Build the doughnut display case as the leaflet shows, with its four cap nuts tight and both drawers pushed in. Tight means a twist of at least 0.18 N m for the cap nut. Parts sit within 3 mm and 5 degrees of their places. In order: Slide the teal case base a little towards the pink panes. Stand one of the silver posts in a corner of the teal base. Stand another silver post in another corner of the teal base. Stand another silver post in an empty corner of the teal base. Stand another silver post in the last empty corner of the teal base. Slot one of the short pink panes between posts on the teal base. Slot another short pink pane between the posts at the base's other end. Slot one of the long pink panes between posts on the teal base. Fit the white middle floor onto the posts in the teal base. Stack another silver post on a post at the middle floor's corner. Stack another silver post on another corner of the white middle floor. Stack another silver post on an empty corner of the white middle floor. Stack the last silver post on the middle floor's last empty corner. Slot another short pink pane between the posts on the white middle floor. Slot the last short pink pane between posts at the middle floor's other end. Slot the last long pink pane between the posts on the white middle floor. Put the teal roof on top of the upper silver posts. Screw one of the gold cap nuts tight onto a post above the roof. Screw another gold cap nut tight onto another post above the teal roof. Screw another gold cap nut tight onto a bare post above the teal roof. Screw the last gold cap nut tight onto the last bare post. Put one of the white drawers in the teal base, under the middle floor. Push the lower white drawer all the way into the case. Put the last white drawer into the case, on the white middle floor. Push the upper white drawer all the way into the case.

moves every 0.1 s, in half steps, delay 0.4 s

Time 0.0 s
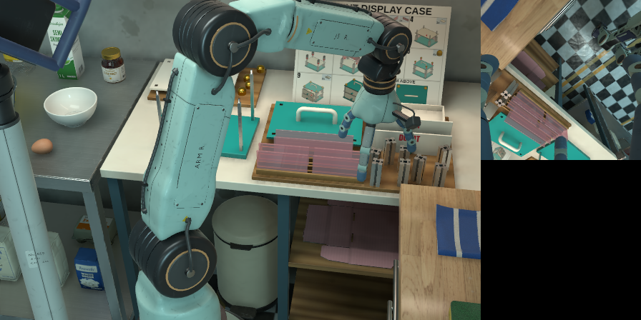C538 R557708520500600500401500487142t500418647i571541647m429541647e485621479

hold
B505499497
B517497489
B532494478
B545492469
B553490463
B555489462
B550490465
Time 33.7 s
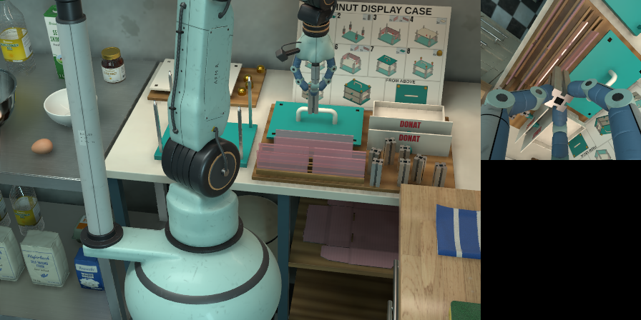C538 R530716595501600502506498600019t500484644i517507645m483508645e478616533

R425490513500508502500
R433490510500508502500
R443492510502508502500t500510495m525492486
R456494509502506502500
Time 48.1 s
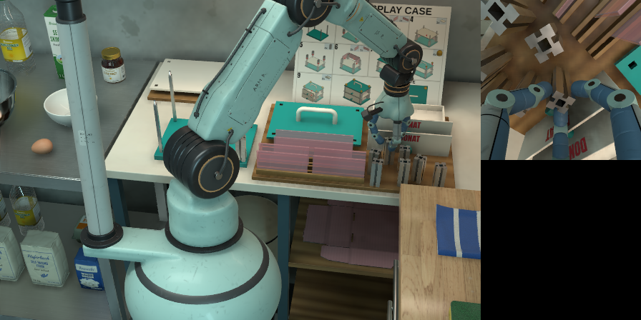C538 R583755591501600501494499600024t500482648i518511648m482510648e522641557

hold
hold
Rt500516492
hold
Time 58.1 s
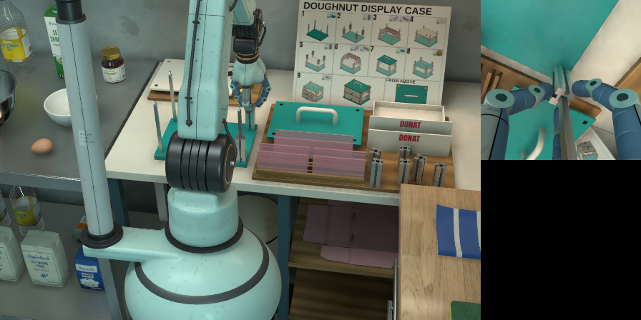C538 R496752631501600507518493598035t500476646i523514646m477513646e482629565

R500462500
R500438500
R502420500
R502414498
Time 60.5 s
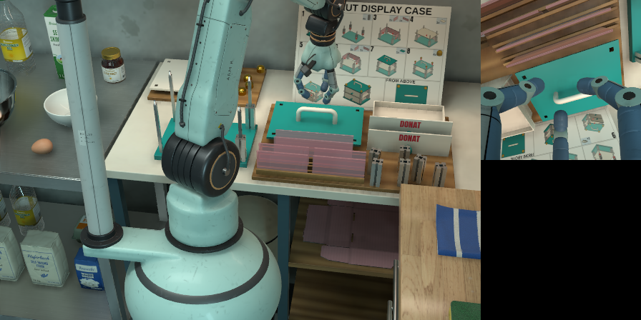C538 R543730607499600504444496582043t500470647i526515646m474514646e494624550

R566514466498468498500
R568514465498468498500t500499500
R568512465500470498500t500501500i500499500m501500500
R566512466500470498500t500501500i500500501m500500501
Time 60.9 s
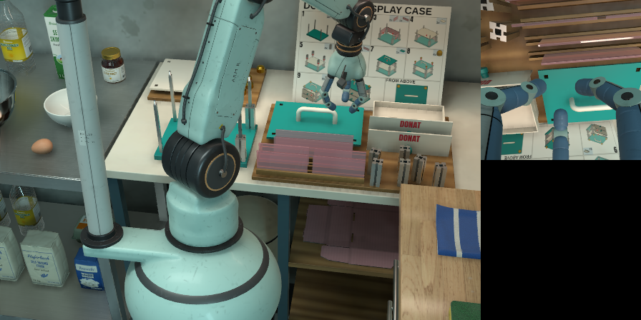C538 R558733599499600503425498567038t500473646i523514646m477513646e501627551

R566514466498468498500
R566514468498468498500
R564516468498468498500
R552528473500474498500
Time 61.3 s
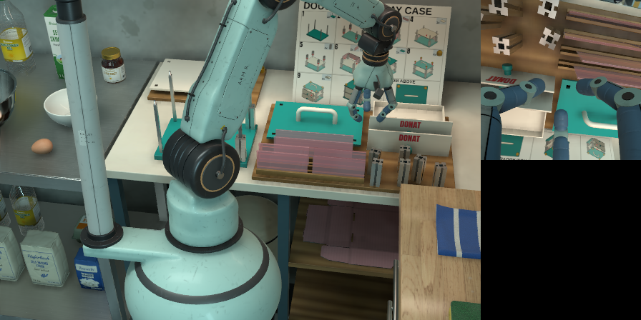C538 R572736592499600502412498547040t500472646i524514646m476514646e510631551

R539544479500482498500
R521554489500490498500
R508558495
R502550500
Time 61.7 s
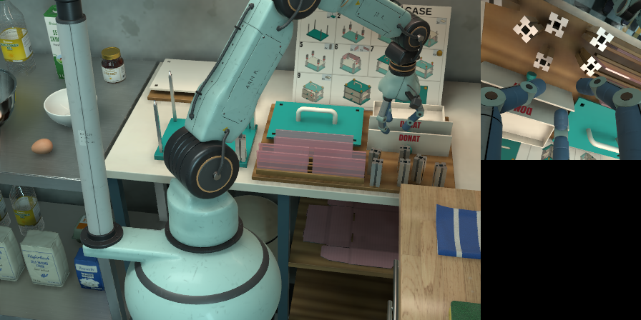C538 R586740585499600500403499525040t500472646i524514647m476514647e520636551

R500538500
R500518500
R500506500
hold
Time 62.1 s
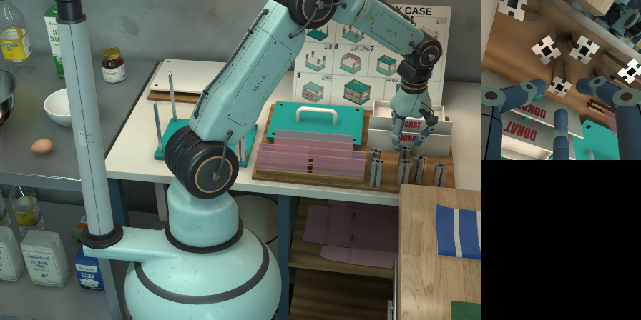C538 R590752582499600500402499518040t500472646i524514647m476514647e525641553

Rt500511500i489493499m511493499
R500498500
Rt500511500i490494499m510494499
Rt500504497i493496496m507496496
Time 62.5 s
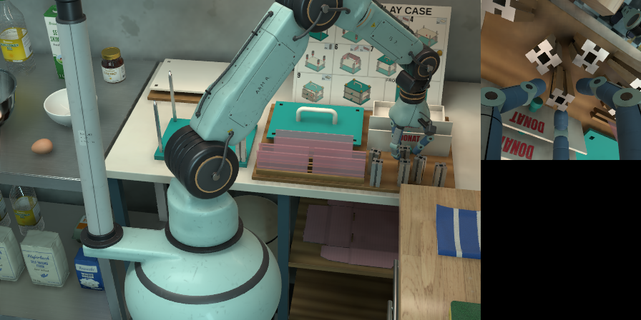C538 R591755582500600500402500518040t500472646i524514647m476514647e526642553

Rt500511493i484491490m516491490
Rt500517490i476486484m524487484
hold
hold
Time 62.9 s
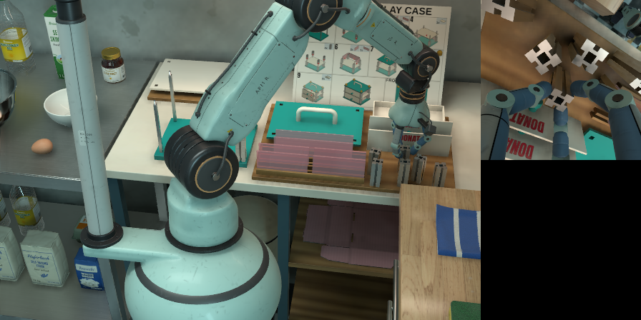C538 R591755582500600500402500518025t500480648i518510648m482510648e526642553

Ri477489486
hold
Ri476490486
hold
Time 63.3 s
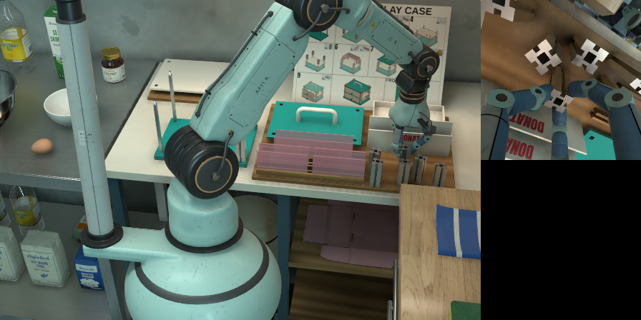C538 R591755582500600500402500518019t500484644i517508646m483507645e526642553

hold
R500482500
R500462500
R500440500
R498424500
R498416502
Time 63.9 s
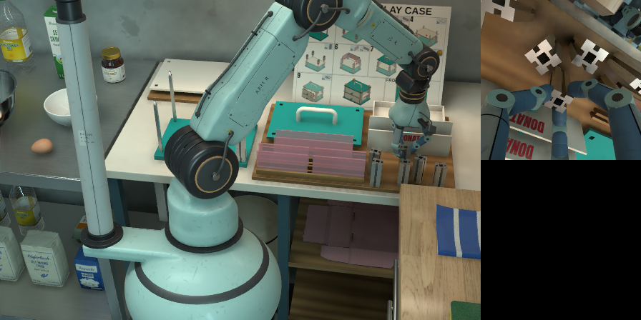C538 R590755582500600500402500518019t500484644i517508646m483507646e526641553

R492422503
R478434507
R461450515
R441464522
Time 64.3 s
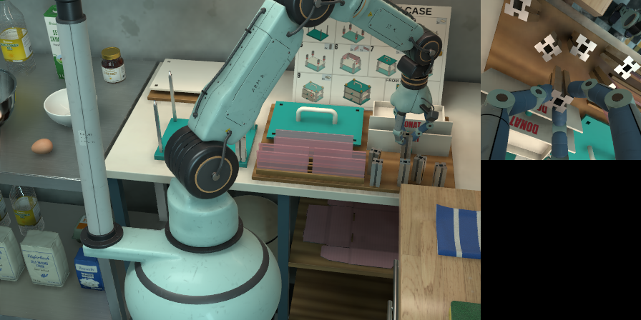C538 R590741582500600501402500519019t500484644i517508646m483507646e520636550

R430474527
R422480527t500512494i476490486m524490486
R420482527
R422482527
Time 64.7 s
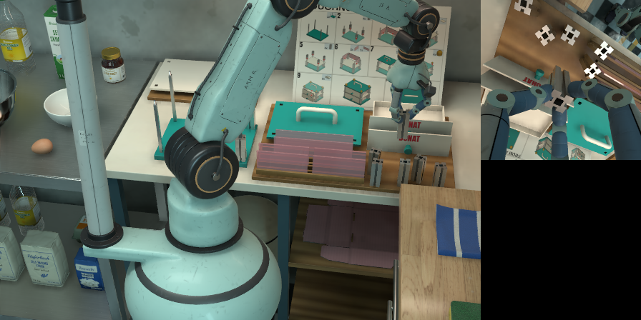C538 R584728585500600501402500519019t500484644i517508646m483507646e511630548

R424482527
R422482527
R424482527
R424482527
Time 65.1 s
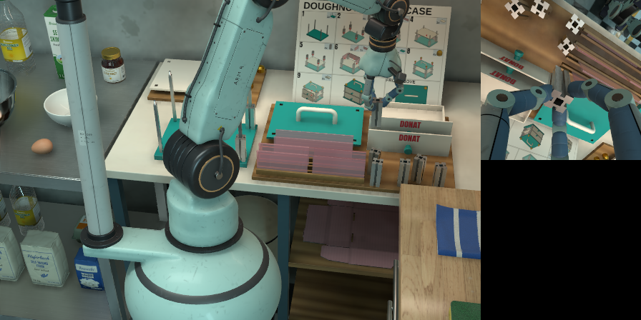C538 R567723591501600501402501519019t500484644i517508646m483507646e500624546

R424482527
R424482527
R424480527i475491486m524491486
R424480527
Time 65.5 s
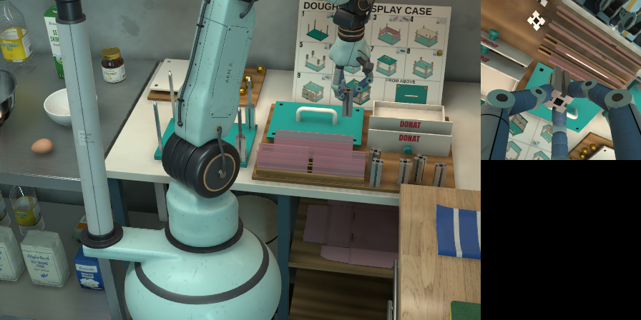C538 R551720597501600500402501518019t500484644i517508646m483507646e490621543

R422482527
R422482527
R424482527
R424482527
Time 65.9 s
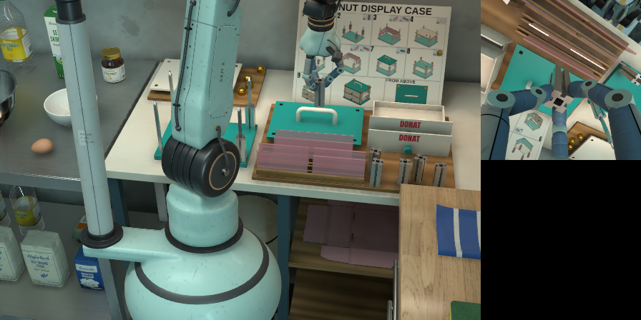C538 R534716602501600500402501519019t500484644i517508646m483508646e483618540

R424484527
R422490529m525492485
R422494533
R424498535
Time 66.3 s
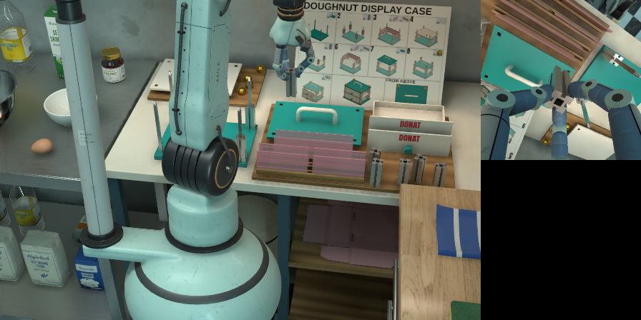C538 R517712608501600500402501519019t500485644i517508646m483508646e478617537

R424500535
R424502535500500504500
R422502535
R422502535
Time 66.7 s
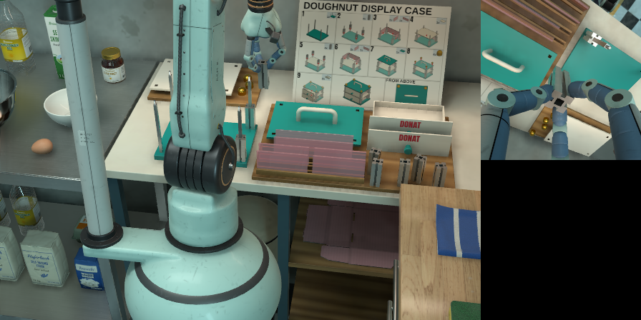C538 R500710615501600500402501519019t500485644i517508646m483508645e476617537

R422502535
R424502535i475491485
R426502535
R424504535
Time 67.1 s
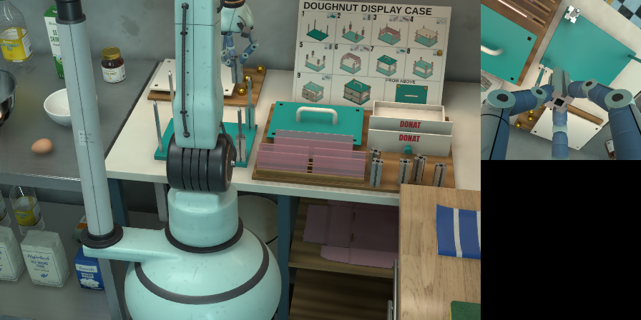C538 R483710623500600500402500519019t500485644i517508646m483508645e475618542

R422504535
R422502535
R424502535
R432502533
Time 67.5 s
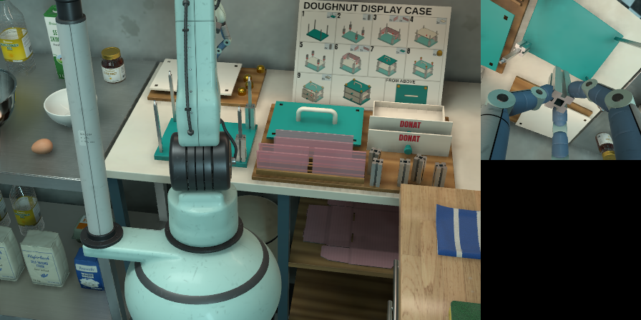C538 R467711630500600500402500519019t500485644i517508646m483508645e472621549

R442502528
R455502521t500510495i474492485m526492485
R471500512
R486500505
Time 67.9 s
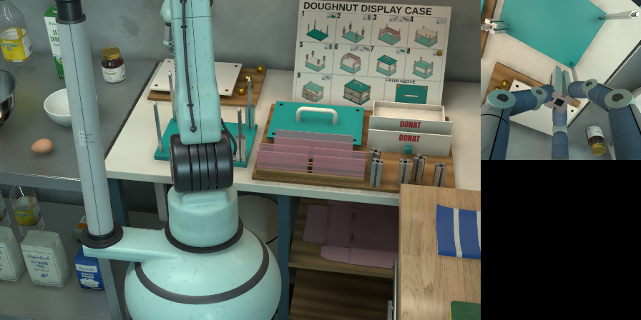C538 R450711638500600500402500519019t500485644i517508646m483508645e467624557

R496500502
hold
hold
R506502500500500502500
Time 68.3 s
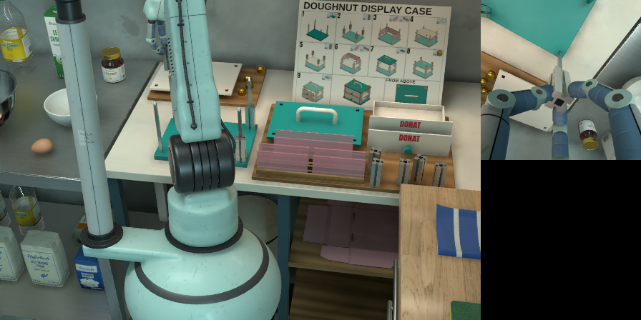C538 R442712642499600500402499519019t500485644i517508646m483508645e464626561

R510504499500500504500
hold
hold
hold
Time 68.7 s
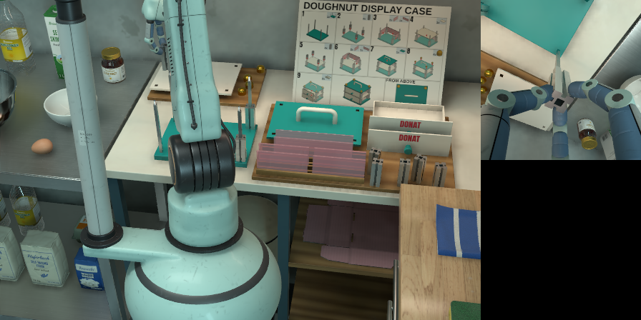C538 R442712642499600500402499519019t500485644i517508646m483508645e465626561

R498502502
R496504504498500500500
hold
hold
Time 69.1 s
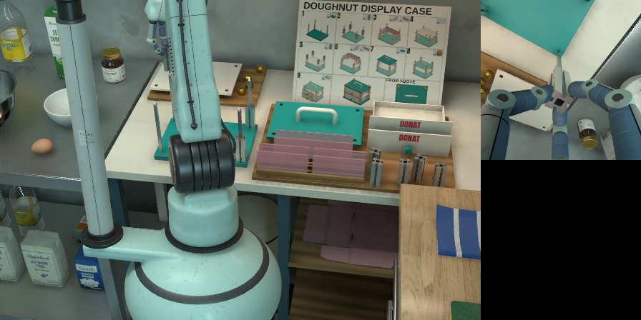C538 R443712642497600500402497519019t500485644i517508646m483508645e465626560

hold
hold
hold
hold
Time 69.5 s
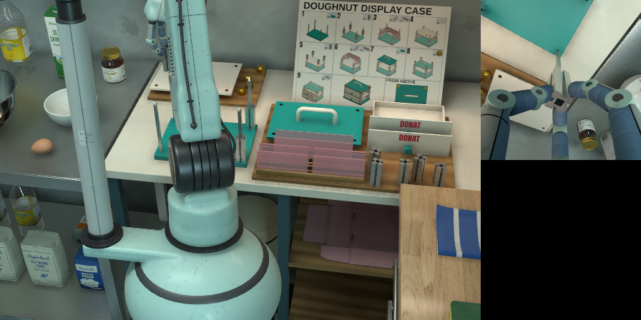C538 R442713642497600499402497519019t500485644i517508646m483508645e465627562

Rt500509496i473492484
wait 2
R500500498
R500502498500500498500
R500504498
R500508500
R502510500
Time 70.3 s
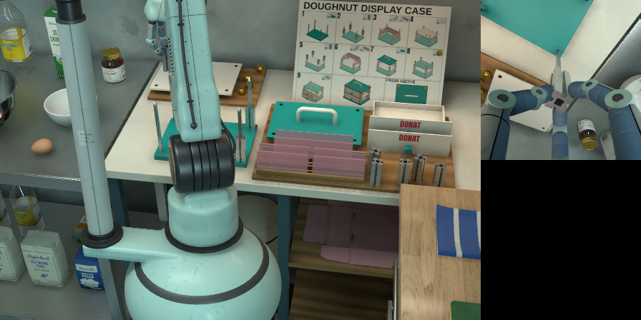C538 R442713642497600499402497519019t500485644i517509646m483508645e465627561

R502510500
R500508500
R500508500
R500508500
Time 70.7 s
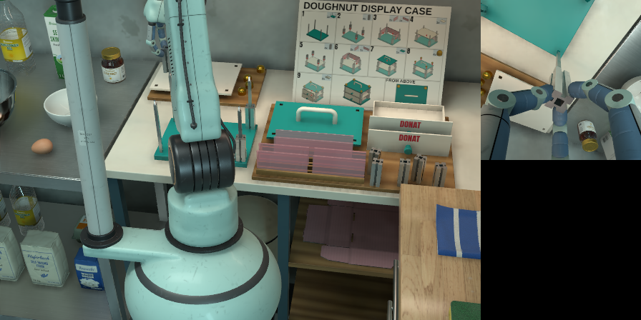C538 R442714642498600499402498519019t500485644i517509646m483508645e465627562

R500508500
R500508500
R500508500
R500508500
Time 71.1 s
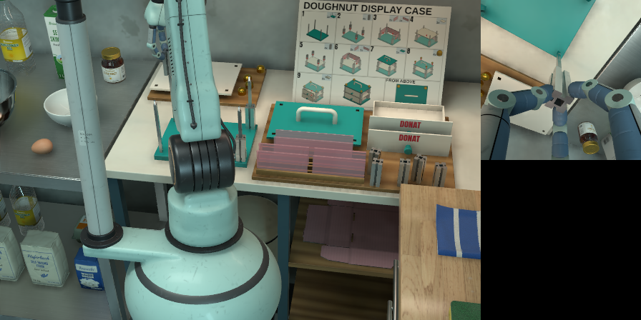C538 R442716642498600499402498519019t500485644i517509646m483508645e464627562

R500508500
hold
R500502500
hold
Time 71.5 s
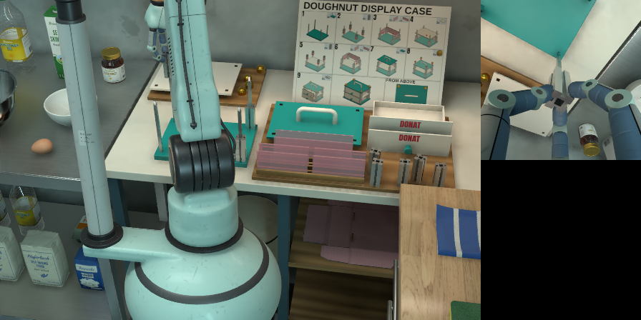C538 R442718642498600499402498519019t500485644i517509646m483508645e464628563

hold
R500506500
R500514500
R500524500
R498530500t500508496m526493485
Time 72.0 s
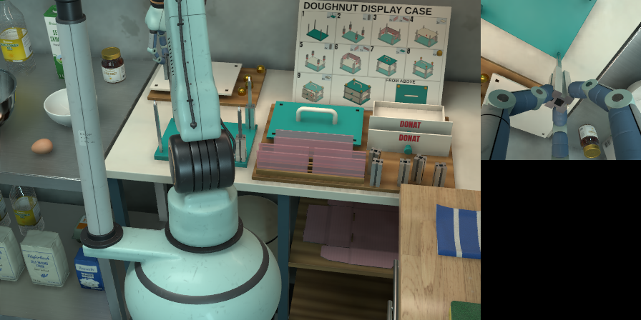C538 R442719642498600499402498519019t500485644i517509646m483508645e464628563

R500534500
R500534500
R500534500
R500534500
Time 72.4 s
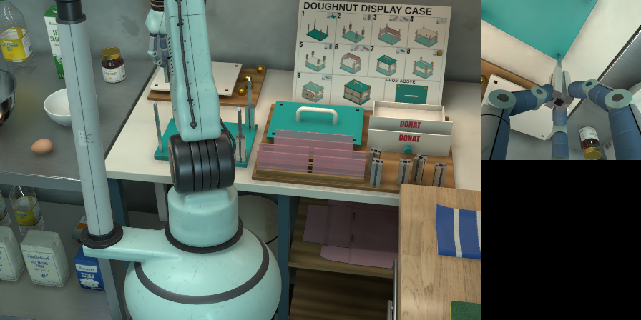C538 R442723642498600499402498519019t500485644i517509646m483508645e464629564

R500534500
R500534500
R500534500
R500534500
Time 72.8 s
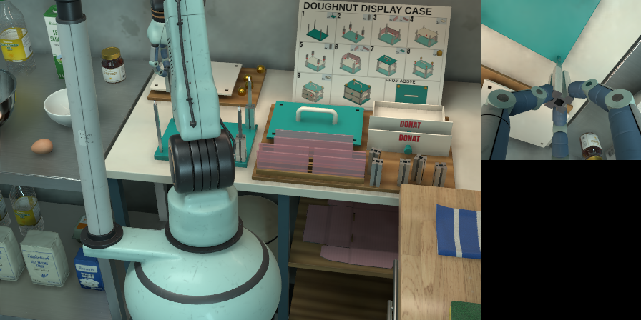C538 R442730642498600499402498519019t500485644i517508646m483508645e463630567

R500534500
R500534500
R500534500
R500534500
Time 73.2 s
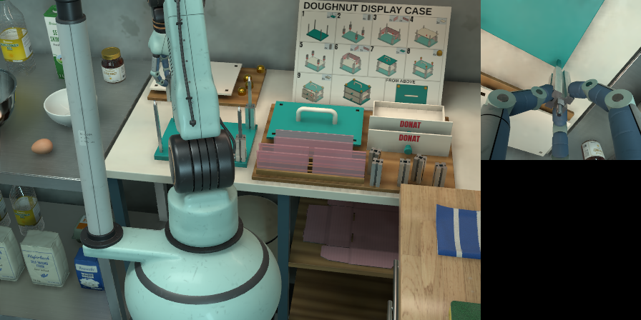C538 R442738642498600499402498519019t500485644i517508646m483508645e463632570

R500530500
R500526500
R500520500
R500512500t500507497i473493484m526494485
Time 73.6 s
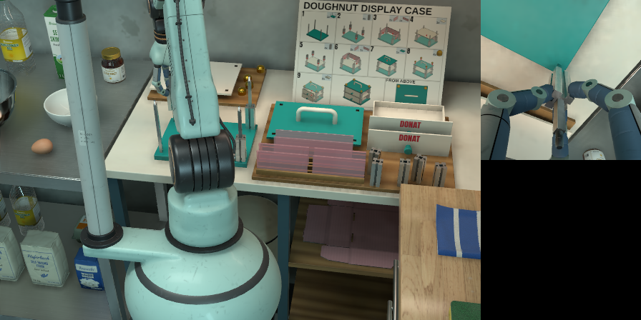C538 R442746642498600499402498519019t500485644i517508646m483508645e462635573

R500506500
hold
hold
hold
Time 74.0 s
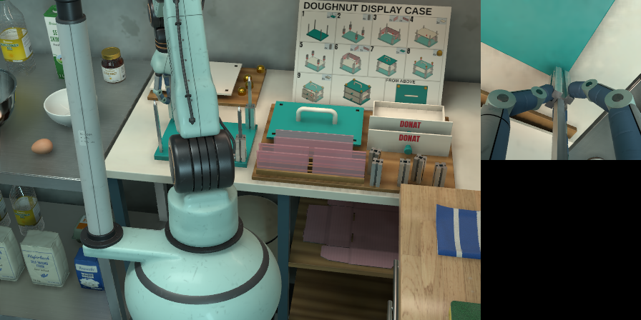C538 R442751642498600499402498519019t500485644i517508646m483508645e462637575

Rt500503499i486496494m514496494
R500498500t500501500i499500500m501500500
Rt500498500i502501500m498501500
Rt500496500i503502500m497502500
Rt500489501i507505500m493505500
Rt500486501i508506500m492507500
Rt500485501i505504500m495505500
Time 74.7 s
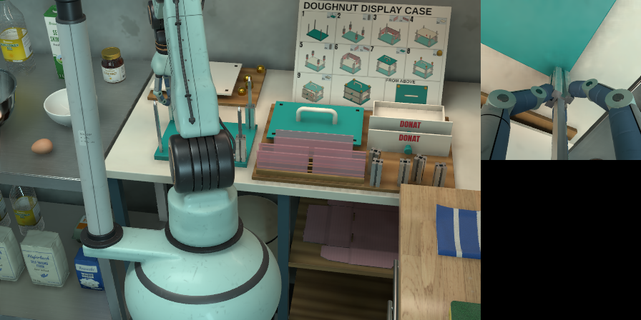C538 R442751642498600499402498519022t500484645i519509646m481509646e462637575

Rt500493501
Rt500500501
R500496500
R500480500
